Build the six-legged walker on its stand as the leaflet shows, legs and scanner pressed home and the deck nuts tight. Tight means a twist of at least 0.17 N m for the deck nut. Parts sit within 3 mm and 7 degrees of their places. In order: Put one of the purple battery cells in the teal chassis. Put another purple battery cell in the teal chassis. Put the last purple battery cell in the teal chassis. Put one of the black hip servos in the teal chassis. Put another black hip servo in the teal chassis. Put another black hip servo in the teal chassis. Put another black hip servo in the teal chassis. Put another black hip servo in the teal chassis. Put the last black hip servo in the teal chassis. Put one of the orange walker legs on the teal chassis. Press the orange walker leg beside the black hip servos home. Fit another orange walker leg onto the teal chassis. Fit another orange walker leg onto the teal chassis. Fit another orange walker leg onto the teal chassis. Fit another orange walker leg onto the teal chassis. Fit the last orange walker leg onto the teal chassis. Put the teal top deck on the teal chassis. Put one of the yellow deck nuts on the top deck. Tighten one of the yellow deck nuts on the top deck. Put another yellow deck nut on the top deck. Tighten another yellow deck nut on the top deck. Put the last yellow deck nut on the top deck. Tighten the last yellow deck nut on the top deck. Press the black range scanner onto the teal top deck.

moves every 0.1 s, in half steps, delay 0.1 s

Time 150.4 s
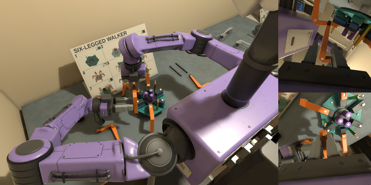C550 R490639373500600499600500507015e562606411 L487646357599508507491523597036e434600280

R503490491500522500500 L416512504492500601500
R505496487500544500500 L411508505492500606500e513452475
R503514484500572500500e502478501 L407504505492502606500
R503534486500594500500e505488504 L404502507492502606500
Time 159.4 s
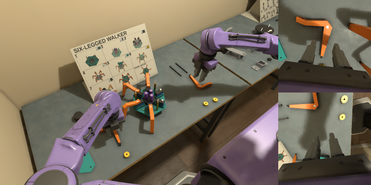C550 R568647395500600500554500416026e651605394 L468674339500600500591500541044e456590261

L500532500e497518508
L500518500
L500508500
hold
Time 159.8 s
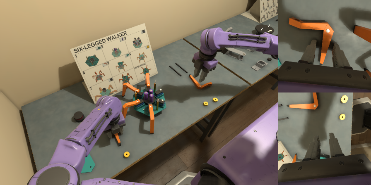C550 R568647395500600500554500416026e651605394 L468681339500600500591500542044e455593263

hold
L500500500500500500464
hold
hold
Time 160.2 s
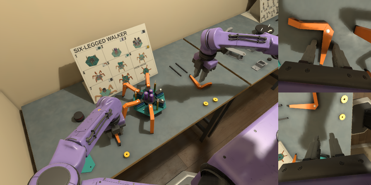C550 R568647395500600500554500416026e651605394 L468681339500600500591500542029e455593263

hold
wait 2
L500462500
L500422500
L501376503
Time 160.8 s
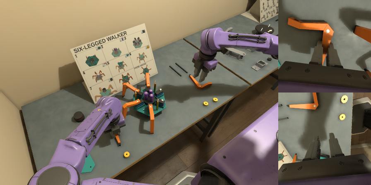C550 R568647395500600500554500416026e651605394 L468680339500600500591500542015e455593263

L506352506502500501500e510452472
L524342523518500504500e512454466
L547348542537500509500e511464462
L578374568557498514500e510472472
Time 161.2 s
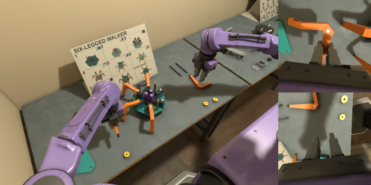C550 R568647395500600500554500416026e651605394 L469657340499600504591499541015e457585257

R500494500500500500518 L605402588568498518500e508476494
R500466500 L623432603576498518500e509474522
R497432503 L633450611578500519500e512470555
R489392502500502500500 L639460611581500518500e519468585
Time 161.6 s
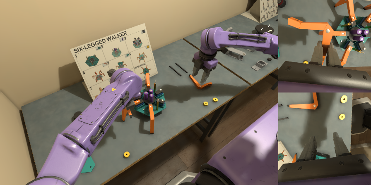C550 R568646395500600500554500416044e651605394 L485638354489591539591494542015e459580256

R475368500500504500500 L642462609579502517500e529472616
R448362497500514500500 L645460606579502515500e543484642
R419372495500526500500 L645458606581504516500e559502663
R388396494500536500500 L646458604581502516500e575518673
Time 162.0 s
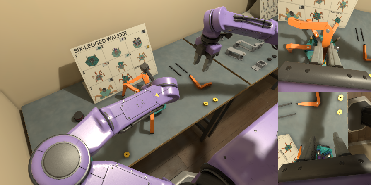C550 R564625395500600500552500415044e645593394 L508631373479563575592486537015e463574274

R367422493500540500500 L644458602581504516500e593540675
R363452492500536500500 L641468594578504515500e604556662
R372476491500532500500 L628482581567504513500e608574640
R407506493 L595508557546502508500
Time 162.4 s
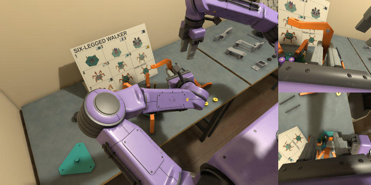C550 R543609394501600500532499405044e623580392 L532625391476521595594480529015e478579303

R444526495501510503500 L559526531524502504500
R475530498 L525528513
hold
R498506499
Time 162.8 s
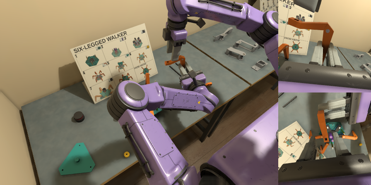C550 R531612393501600500524499403044e611579390 L545627398476500597595478523015e490588316

L500500500
hold
R500504500
R500522500
R500540500501500498500
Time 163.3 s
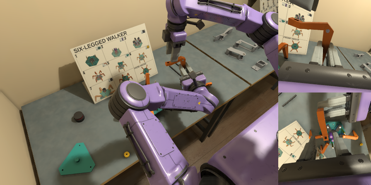C550 R531613393500600500524500403044e612580390 L545628398476500597595478523015e490589317

R500548500
R500544500e503528510
R500528500
hold
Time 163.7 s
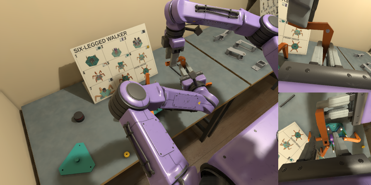C550 R530620393501600500524500403044e612583392 L545628398476500597595478523015e490589317

hold
R501500498500500500463
hold
R500500500
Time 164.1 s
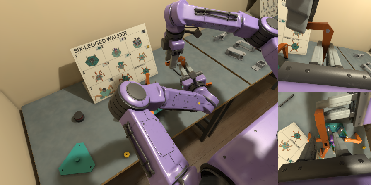C550 R531621393501600500524500403042e612585392 L545628398476500597595478523015e490589317

hold
hold
hold
L501500498500498500521
hold
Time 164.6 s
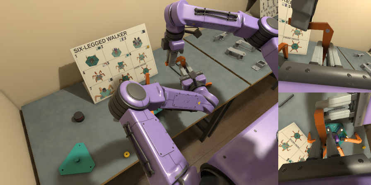C550 R530621393501600500524500403015e612585392 L545628398476500597595478523015e490589317

hold
hold
L497500484499502497500
L491502454496502492500
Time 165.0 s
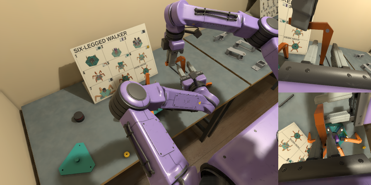C550 R530621393501600500524500403015e612585392 L546628398476500597595478524036e490589317

L467504425485500476500
L435510407470494453500e403490419
R493494495500498500500 L404512400456488433500e381486380
R484486490500492500500 L383516399449482423500e376488346
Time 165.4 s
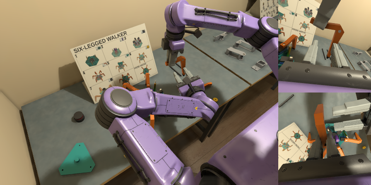C550 R531621393500600500524500403015e612585392 L539629386476515596590465528036e482588310

R476508485500474500500 L376514401447476422500e391492328
R471556479500450500500 L376514401446470424500e412498318
R474608482500442500500 L376512401446462426500e436504320
R483636488500456500500 L378512402444456429500e459506333
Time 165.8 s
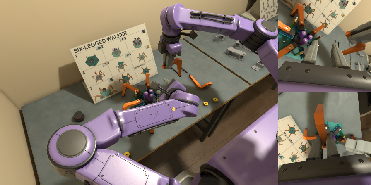C550 R526626390501600500542500409015e609587392 L517632369479554581562443554036e462586283

R491638495 L376510401442450435500e477510354
R497624497500492500500 L378508400441446439500e491512380
R499598497 L377506397441442445500e500510404
R501570498 L378504395438438453500e503506431
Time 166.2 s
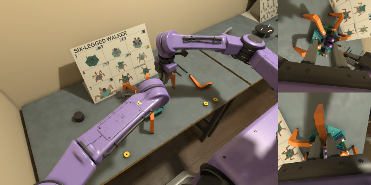C550 R525649389501600500554499416015e607603394 L495634352486584553519450585036e456588256

R500544500 L381502399438438459500
L389500406439442468500
L407500421447450477500
L426500438459460485500
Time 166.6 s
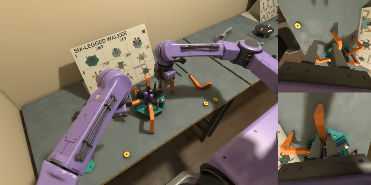C550 R525656389501600500555500416015e608609394 L475634335496599517478483596036e457589245

L453498458471472492500
L476498479
hold
hold
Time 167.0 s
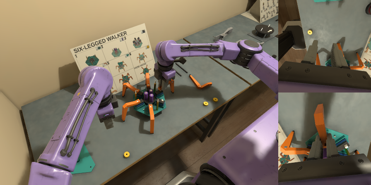C550 R525656389501600500555500416015e608609394 L467634328500600501463499593036e457587245

hold
R500500500502500501500
R499502502
R501504503
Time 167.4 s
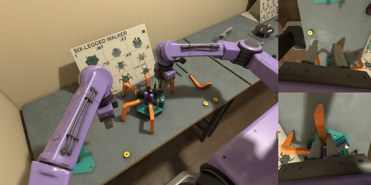C550 R525656389501600500555500416015e608609394 L467634328500600500462500593036e457587245

R501508503502500501500
R501512503 L500500500
R500514500
R500514500
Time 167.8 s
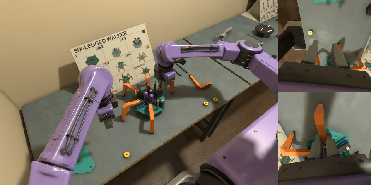C550 R525658390500600501555501416015e608610394 L467634328500600500462500593036e457587245

R501514498
R500514500
R500514500
R500518500
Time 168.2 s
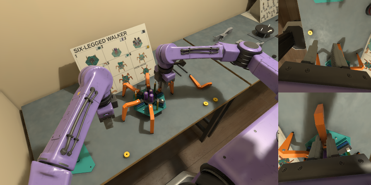C550 R525660390500600501555501416015e608611394 L467634328500600500462500593036e457587245

R500522500
R500526500e501520498 L497502501
R500532500
R497502503500500500500
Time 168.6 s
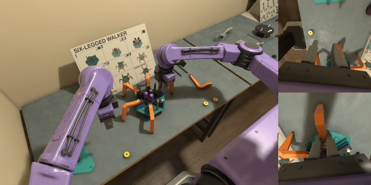C550 R525660390499600502555502416015e608611394 L468634327500600500462500593036e457587245

R499500502
hold
R499502502500500500500
L502498501
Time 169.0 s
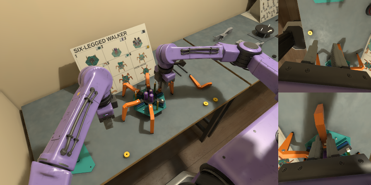C550 R525660390500600501555501416015e608611394 L467634328500600500462500593036e457587245

hold
R500502500500500500511
hold
R501498498500500500517
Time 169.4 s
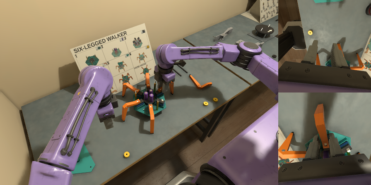C550 R525660390500600501555501416026e608611394 L467634328500600500462500593036e457587245

R503470499
R504438501
R521412514500514500500
R544406526500532500500e541440510
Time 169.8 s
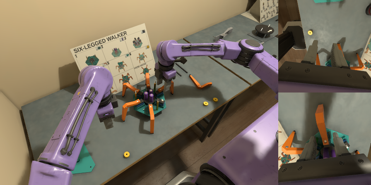C550 R525654390500600501555501416043e609609394 L467634328500600500462500593036e457587245

R571430540500558500500
R586464550499578502500
R596498557497594501500e596478511
R598518560497600501500e595492506 L500500500
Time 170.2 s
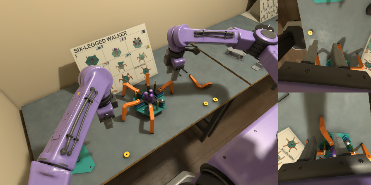C550 R537643397499600502522502403043e618599396 L467634328500600500462500593036e457587245

R596530559498602499500e593500501
R595534557498600499500e591502496
R595536555498600499500e584498491
R595536555498600499500e581502488
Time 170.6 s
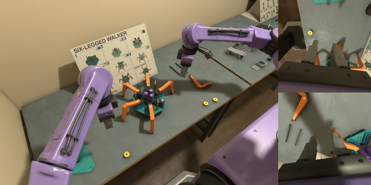C550 R553648407499600501462500407043e635598397 L467634328500600500462500593036e457587245

R593542554498600499500e577508485
R588550552498598499500e569514484
R575568546498582499500
R563582537501560498500
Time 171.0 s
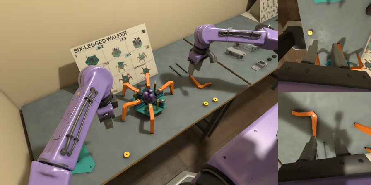C550 R569656416499600500416500445043e649599394 L467634328500600500462500593036e457587245

R541584523501532498500
R521572512500514500500
R507546505
R502522501
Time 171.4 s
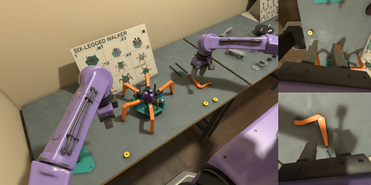C550 R576669420500600500407500463043e655603393 L467634328500600500462500593036e457587245

R500506500
hold
hold
R499522502
R501544503e496520501
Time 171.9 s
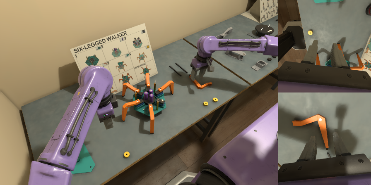C550 R576671420500600500407500463043e655604393 L467634328500600500462500593036e457587245

R502556501e493526502
R502548501
R500532500
R500520500
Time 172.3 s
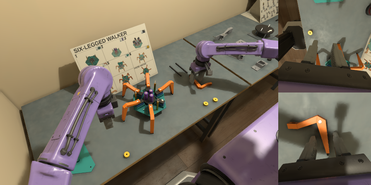C550 R576679421500600499407500463043e654607393 L467634328500600500462500593036e457587245

hold
hold
hold
R500500500500500500465
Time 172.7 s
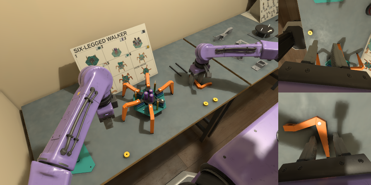C550 R576682421500600500407500463043e654608393 L467634328500600500462500593036e457587245

hold
hold
hold
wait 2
R483468507499508508500 L522490527500482500508
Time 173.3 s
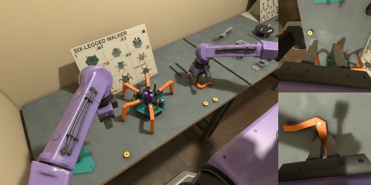C550 R576682421500600500407500463015e653608393 L467634328500600500462500593036e457587245

R459436513495520520500 L544480556500464500500
R424414524484540539500 L571468589500444500500
R397414534474556555500e488496504 L587464607500432500500e528428614
R376416539464566566500e481508506 L598458618500422500500e544424628
